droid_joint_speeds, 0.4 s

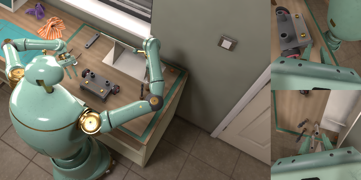R joints 111 45 -80 83 -138 138 47, 556 -289 1070, 0 0 -100, 86 50 0, 40. L joints 79 64 -83 120 146 -78 125, 345 147 910, -38 -66 -65, -87 50 -1, 30. Torso joints 259. Base. Camera -167 -631 2248, 41 25 -88, 52 -85 0

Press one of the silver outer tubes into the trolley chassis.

[-0.16, 0.01, 0.05, 0.04, -0.01, -0.13, 0.09, 0.64, 0.00, 0.00, 0.00, 0.00, 0.00, 0.00, 0.00, 0.72, 0.000, 0.000, 0.000, 0.000]
